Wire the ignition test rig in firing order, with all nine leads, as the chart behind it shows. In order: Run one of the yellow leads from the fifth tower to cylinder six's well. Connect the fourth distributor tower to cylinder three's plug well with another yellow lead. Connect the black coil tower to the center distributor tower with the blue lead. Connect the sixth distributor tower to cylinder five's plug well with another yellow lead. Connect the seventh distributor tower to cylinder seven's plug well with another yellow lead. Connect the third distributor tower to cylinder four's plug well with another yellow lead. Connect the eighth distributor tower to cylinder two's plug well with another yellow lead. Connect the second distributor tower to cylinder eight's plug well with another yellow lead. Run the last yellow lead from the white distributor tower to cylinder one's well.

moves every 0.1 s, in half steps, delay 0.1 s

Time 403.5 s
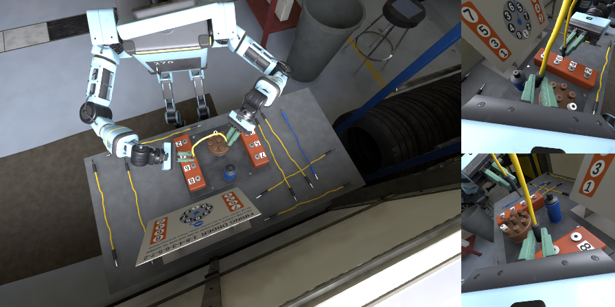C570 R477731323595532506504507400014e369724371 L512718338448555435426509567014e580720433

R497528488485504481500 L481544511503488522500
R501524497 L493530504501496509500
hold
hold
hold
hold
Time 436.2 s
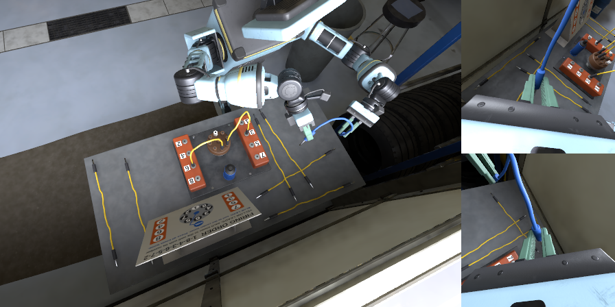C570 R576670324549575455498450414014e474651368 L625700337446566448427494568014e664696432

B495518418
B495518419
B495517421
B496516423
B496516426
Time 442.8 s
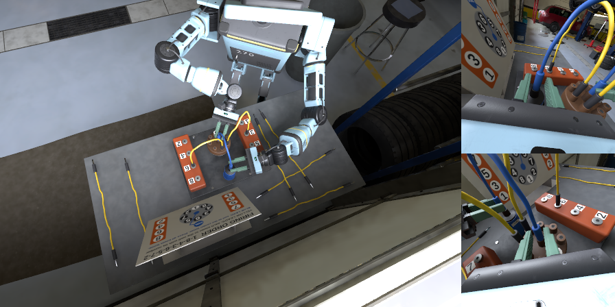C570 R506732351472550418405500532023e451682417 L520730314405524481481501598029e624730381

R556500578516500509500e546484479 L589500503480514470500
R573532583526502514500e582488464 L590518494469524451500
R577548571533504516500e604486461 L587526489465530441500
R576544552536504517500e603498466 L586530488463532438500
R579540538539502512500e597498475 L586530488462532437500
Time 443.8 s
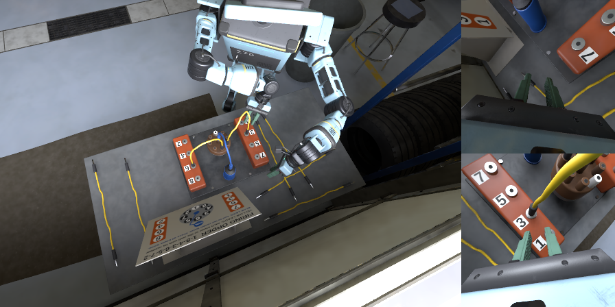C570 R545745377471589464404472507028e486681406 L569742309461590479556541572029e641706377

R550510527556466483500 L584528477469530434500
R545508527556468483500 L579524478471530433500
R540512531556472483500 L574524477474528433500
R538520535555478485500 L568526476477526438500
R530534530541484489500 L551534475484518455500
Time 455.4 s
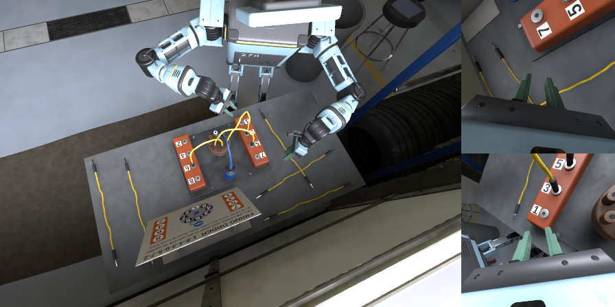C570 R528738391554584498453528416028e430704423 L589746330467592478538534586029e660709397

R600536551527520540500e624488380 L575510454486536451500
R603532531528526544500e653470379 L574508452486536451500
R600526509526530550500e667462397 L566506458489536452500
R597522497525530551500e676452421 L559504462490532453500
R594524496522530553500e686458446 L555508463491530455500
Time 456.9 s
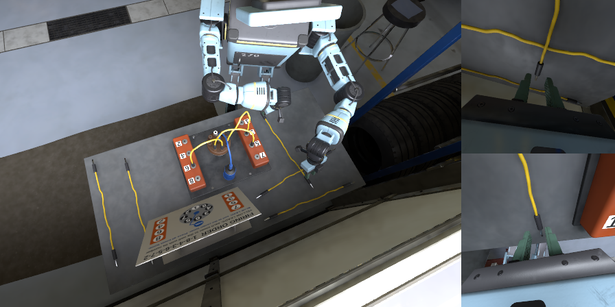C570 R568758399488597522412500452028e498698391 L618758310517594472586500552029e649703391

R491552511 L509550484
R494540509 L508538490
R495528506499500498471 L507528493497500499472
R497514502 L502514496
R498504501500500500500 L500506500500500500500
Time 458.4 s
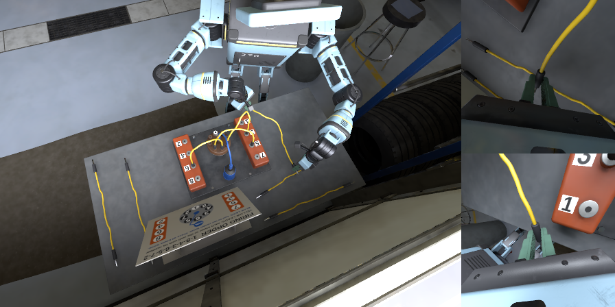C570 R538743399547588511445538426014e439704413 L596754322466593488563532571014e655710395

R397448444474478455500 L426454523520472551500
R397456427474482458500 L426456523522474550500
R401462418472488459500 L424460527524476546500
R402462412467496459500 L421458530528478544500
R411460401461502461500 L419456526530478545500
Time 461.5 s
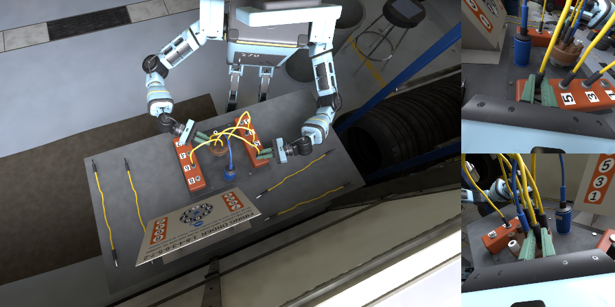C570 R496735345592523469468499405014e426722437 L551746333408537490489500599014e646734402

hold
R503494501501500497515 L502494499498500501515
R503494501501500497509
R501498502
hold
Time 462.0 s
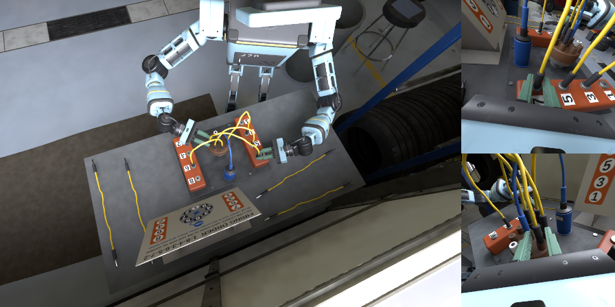C570 R496734345592523469468500405023e426722437 L552745333408537490489500599029e646734401

R493498500 L506498501
R468490502e490484507 L527488501
R441478499504500502505 L546482503501502497500
R421466476512498504500 L544484501502504492500
R413458453519498506500 L536492500503504486500
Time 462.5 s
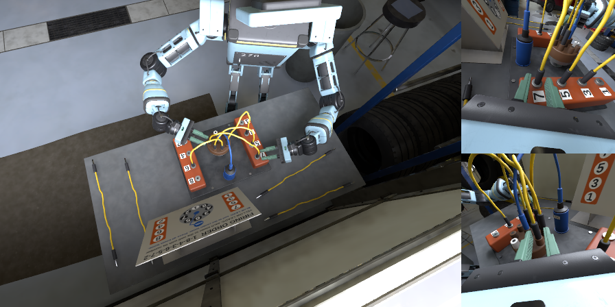C570 R487731345592525470469502405028e425717436 L558742333408538491490500599029e651731402

R420450446526498509500 L527498496503506483500
R432442450529498511500 L521502498504506481500
R448432458529500514500 L516502499504506481500
R461424464528502517500 L516504499503506479500
R474418469527502523500 L515506497504508478500
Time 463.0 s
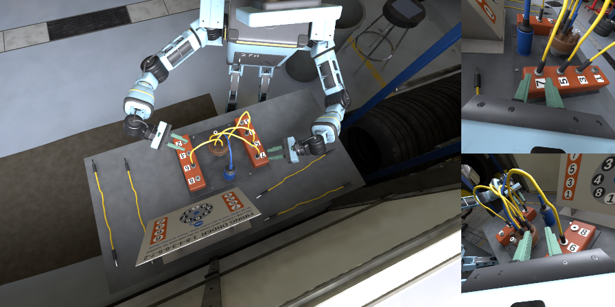C570 R468715332589540479468522408028e435702417 L565742333415553497495498600029e652723399

R495406472527504533500 L517508496505508475500
R515396473523508540500 L521506495505506472500
R535398469512512550500 L525504498504506471500
R550406464502514559500 L525502498504506471500
R561414461494512567500 L522504497503506472500
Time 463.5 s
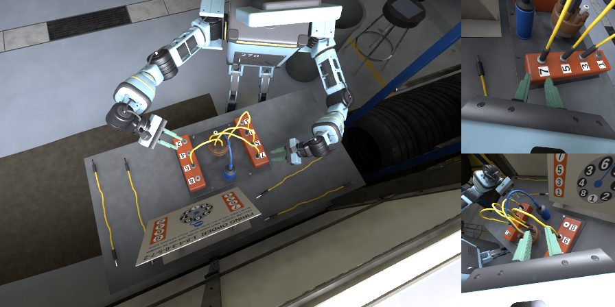C570 R471689324568571483453525415028e455672404 L570743332431573504501495600029e648714394

R569420463489512570500 L522504497503506472500
R575428471487510569500 L525504498503506469500
R571440481485510563500 L521502498503504472500
R556456493490508550500 L513502498501502477500
R538472499495506535500 L509502499502502484500
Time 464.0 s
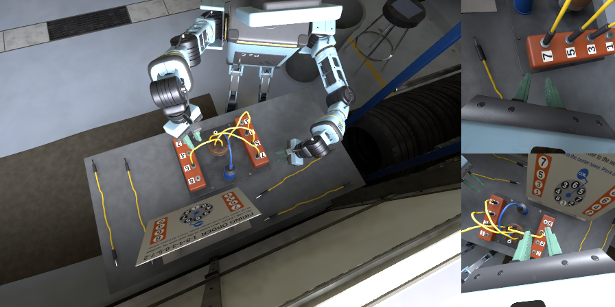C570 R489670317514594470442484421028e479654402 L576744331453588509503492600029e643706390

R519486499497504517500 L504500499500502493500
hold
hold
hold
R503500501 L500502500 B500499501
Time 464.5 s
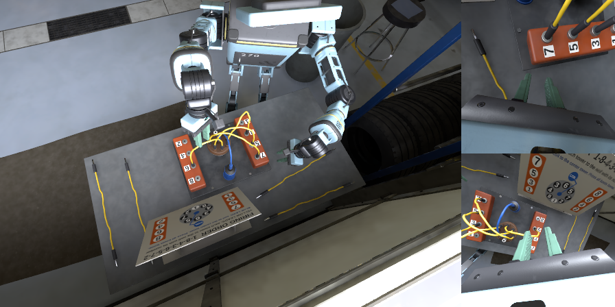C570 R492668317503595469442476422028e482652402 L577744331457590510504491600029e642705390

B498495507
B496488518
B494480530
B492474539
B490470545
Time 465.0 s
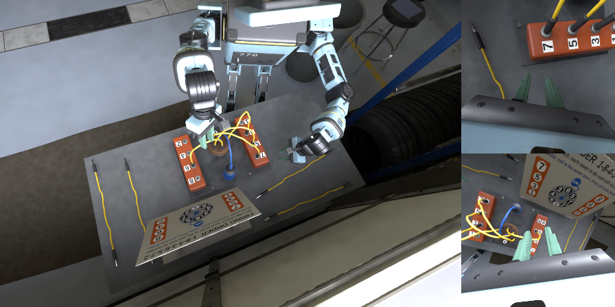C570 R498668316505595469447476419028e482652398 L581744335457590507497491600029e643705400

B490468548
B490467550
B490469547
B491473541
B493478534
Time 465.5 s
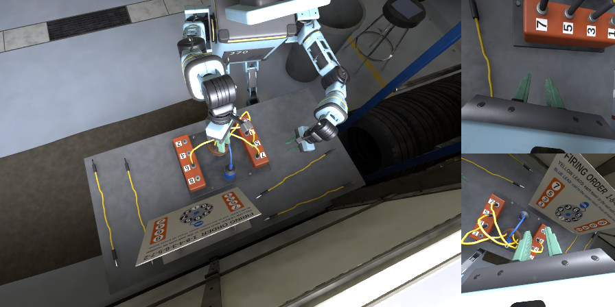C570 R512668313510595470463476410028e482652392 L591744347456590499480491598029e640706421

B495484525
B498491513
B502496507
B511494511
B523487523
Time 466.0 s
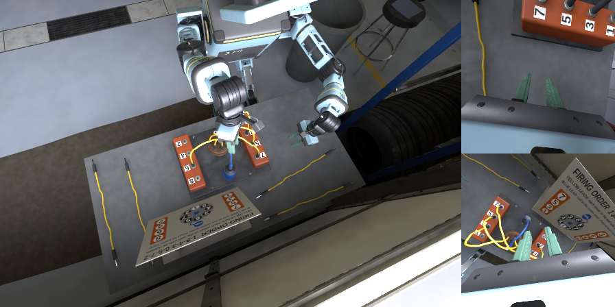C570 R519667312512595471469476408028e483652387 L595744351456590496473492596029e639706427

B535479536
B544473546
B549471551
B551470552
B550471552
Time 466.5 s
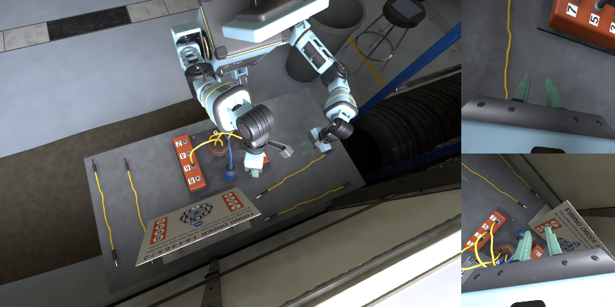C570 R542668288517595473484476404028e496652354 L611744338458590489458491590029e643706420

B545474548
B537478540
B527483529
B516490517
hold
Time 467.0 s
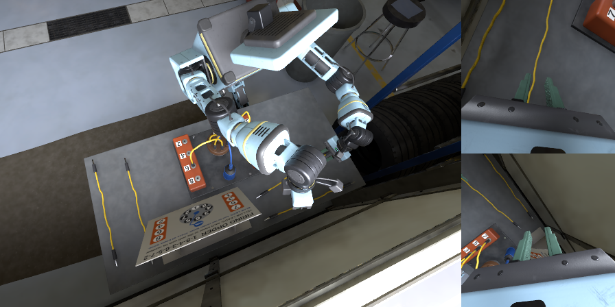C570 R568668268520595477498476403028e510652331 L628745329460590483445491583029e647705415

hold
hold
hold
hold
hold
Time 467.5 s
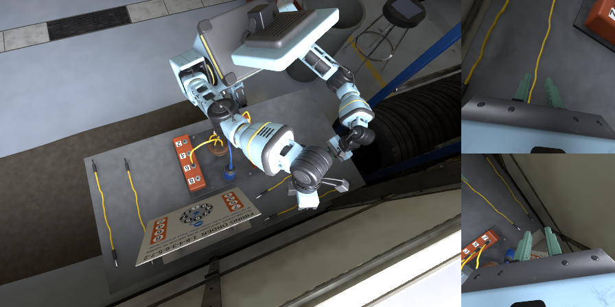C570 R568668269521595476498476403028e510652331 L628744329460590483445491583029e647706415

hold
hold
R520526501490500510500 L506500505504500492500
R538554503476498519500 L514502510512500485500
R546576515471494525500 L517502515517502479500
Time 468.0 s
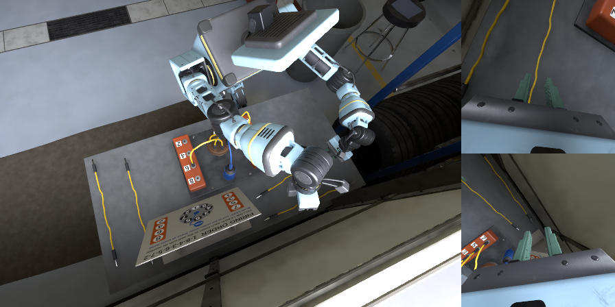C570 R571671269516594471500471404028e510655329 L629744330463592485445491583029e647704414

R541588525471490529500 L520500518519502475500
R530600537477486530500 L521500520518502473500
R515606543484484530500 L522500519516502474500
R500614546493480532500 L522502519516502474500
R492616549498480533500 L521504517515500475500
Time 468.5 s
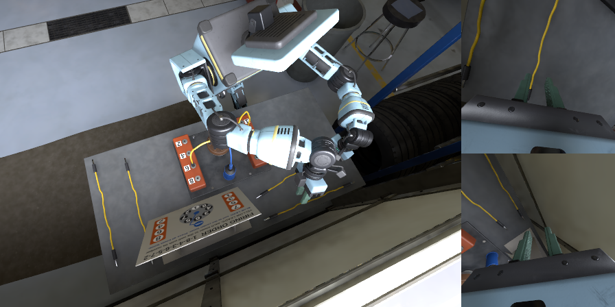C570 R579698278496587452522454414028e508664324 L635745335486599501444491582029e645698411

R483616543502482535500 L521506517513500477500
R477616537508482536500 L522506519513502477500
R472620534517482532500 L523508520514502474500
R466624532526484528500 L526510521513500472500
R460618530542488512500 L529514521513500469500
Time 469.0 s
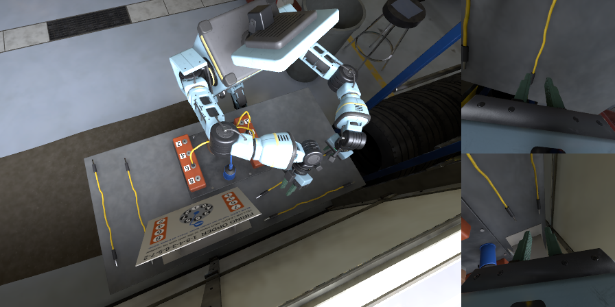C570 R573730289477587456550472418028e509678321 L641747340509599514443494582029e644696409

R459606528554494497500 L532518522514500467500
R470582516543498492500 L526526516509500474500
R485560506524500493500 L518534512505502487500
R497534502511502495500 L511528509
hold
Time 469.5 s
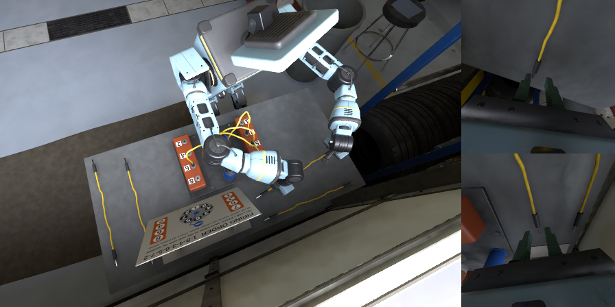C570 R565754293479597487553500415028e502690317 L648753345530593522442499582029e643698409

R500500500500500500500
hold
R499502498 L502502499
R493520497500502500500 L509522499499506498500
R486542493 L517544500499512498500
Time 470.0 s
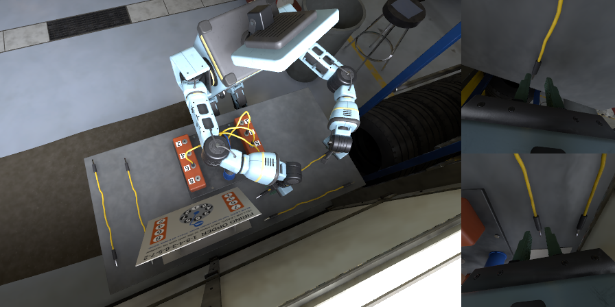C570 R565755293479597487553500415028e502691317 L649754345530593521443500582029e644699409

R484554491500502500500 L521552505500510500500
R487552492 L520548508
R491542497 L513538508500502500500
R492528498500500500472e497506499 L509528506500502500471
R494514499 L504514502
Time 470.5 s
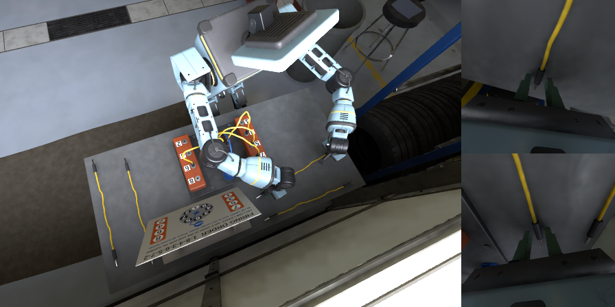C570 R562767292479597488552500415028e500696317 L653767346532593519448500585029e645704411

R499504498
hold
R500498500 L499498498498500501500
R497470502504504495500 L498480489484508501500
R491432504509506489500 L497458481465518502500
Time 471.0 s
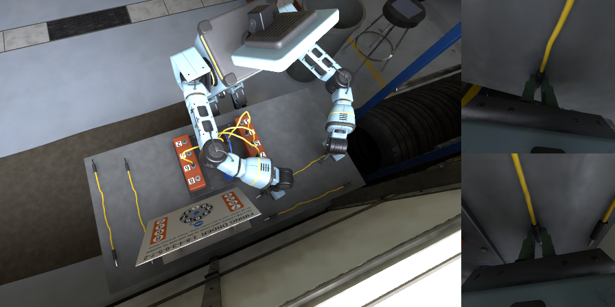C570 R561768292479597488552500414014e499695316 L653767346532593517449501586014e646703414

R487400509515508475500 L481440479449528510500
R487386513518508466500 L462432480440536522500
R490374521517506457500 L442424489438540530500
R495366528515502451500 L428420501440540533500
R501366538513496448500 L420422513447538536500
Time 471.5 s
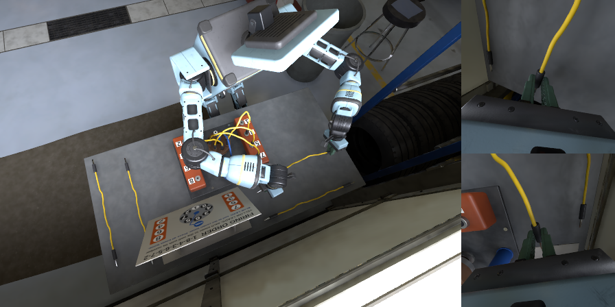C570 R558738295509600501546497411014e476685314 L644749342513592462472540587014e661701439

R508366543511492444500e416476508 L416426526453536541500
R515368548508490444500 L415430531457532546500
R519366553506486441500 L415434531462528550500
R515370558503484440500 L417438527465524555500
R510368558500482440500 L419436519464520558500
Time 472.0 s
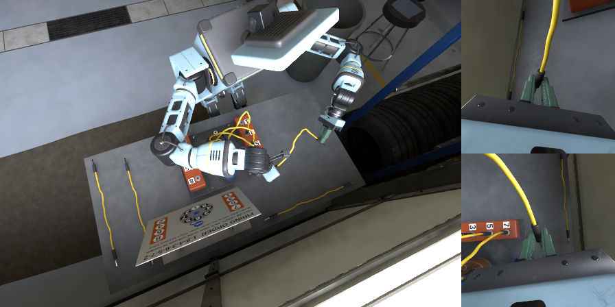C570 R561701308557581511548478415014e457682317 L621730349464563432473563573014e665706461

R508368562497480439500e453502513 L416436508463516559500
R504368563496482440500 L415434500462512562500e487560509
R496372558491484441500 L409432494460506566500e477578494
R488384554489484445500 L407432491459500564500
R483414543490488456500 L422444495465498555500
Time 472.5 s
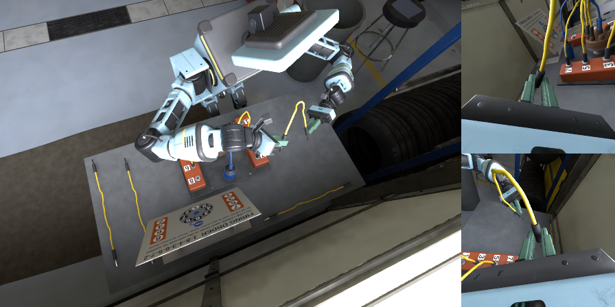C570 R562666325589541520540447425014e445683320 L597712351435507424444563554014e660724462

R484440530493492468500 L444456499474496544500
R492470517496496483500 L471476500486496526500
R499492506498498494500
L499500498
hold
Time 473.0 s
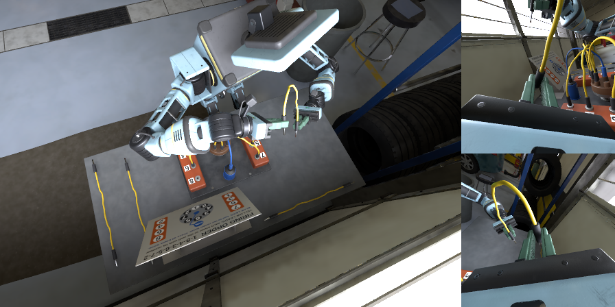C570 R559655331594523523533436430014e443685321 L587704351439478424427553543014e653736460

hold
R500500500
B499500500
B493501500
B482502500
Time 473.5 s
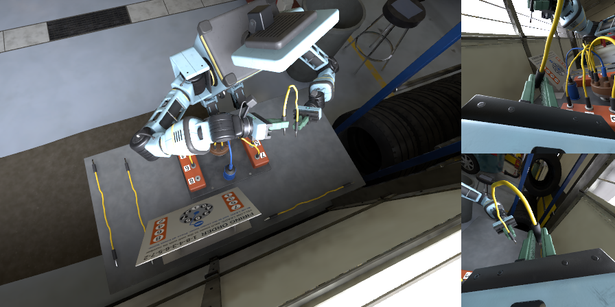C570 R559656331594524523533437430014e442685322 L587704351439478424427553543014e653736460

B468503500
B455504499
B446505499
B441505500
B440506500
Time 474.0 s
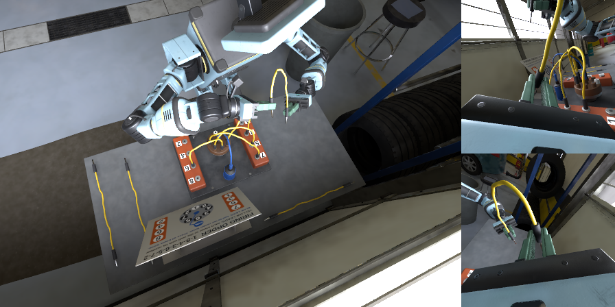C570 R547655353594524523533436430014e430685344 L575704373439478424427553543014e641736482

B443506500
B448505499
B457504500
B468503500
B481501500
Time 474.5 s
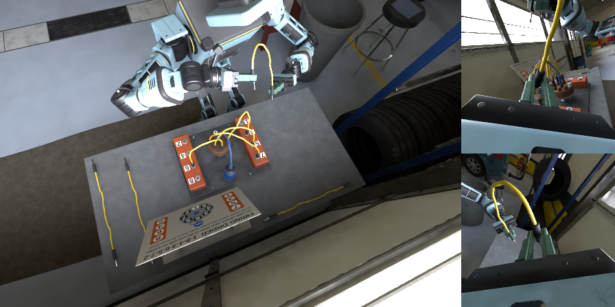C570 R534655377595523522532436430014e418685368 L562703397439478424427554543014e629736505

B497499500
B513493500
B526485500
B534479500
B534479500
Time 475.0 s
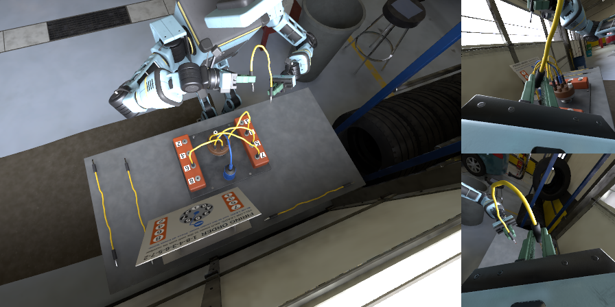C570 R534655367595524522533436430014e418685358 L562704387439478424427553543014e629736496

B525484500
B511493500
hold
hold
hold
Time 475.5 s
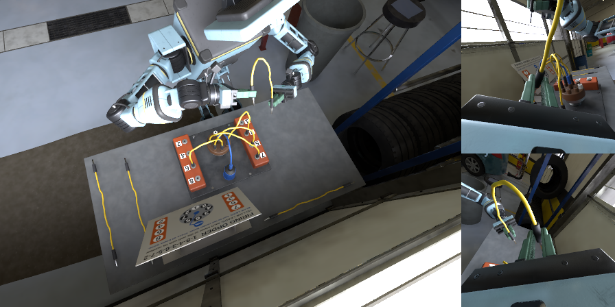C570 R534655360595524523533436430014e418685350 L562704380439478424427553543014e629736488

hold
hold
hold
hold
hold
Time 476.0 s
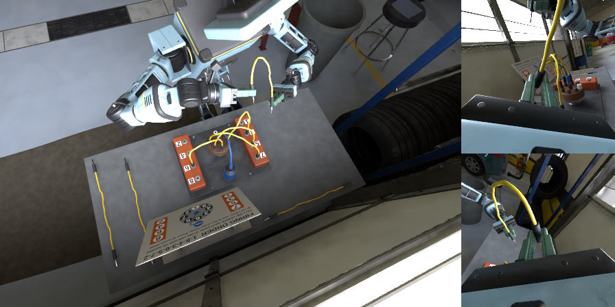C570 R534655359595524523533436430014e418685350 L562704379439478424427553543014e629736488

hold
hold
hold
R497506499502492482500 L493500504501498504500
R493510497502486464500 L486502507500496510500
R483514492501490458500e465560516 L481502508500494510500
